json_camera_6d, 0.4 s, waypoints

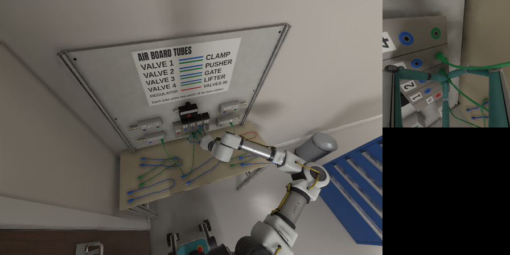R 2 42 907, -53 -27 80, -35 93 9, 7, tips 0 -5 163, 10 4 168, -11 5 168. Base. Head -16 53. Camera 868, 0 -59 -80
{"arm": {"position": [0.002, 0.042, 0.907], "rotation": [0.773, 0.234, 0.589, -0.349, 0.933, 0.087], "gripper": 0.007, "thumb": [0.000, -0.005, 0.163], "index": [0.010, 0.004, 0.168], "middle": [-0.011, 0.005, 0.168]}, "base": [0.000, 0.000, 0.000], "head": [-0.287, 0.930]}

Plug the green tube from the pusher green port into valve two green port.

{"arm": {"position": [0.004, 0.033, 0.909], "rotation": [0.776, 0.236, 0.585, -0.447, 0.860, 0.245], "gripper": 0.000, "thumb": [0.000, -0.004, 0.162], "index": [0.000, 0.000, 0.162], "middle": [-0.001, 0.000, 0.163]}, "base": [0.000, 0.000, 0.000], "head": [-0.288, 0.931]}
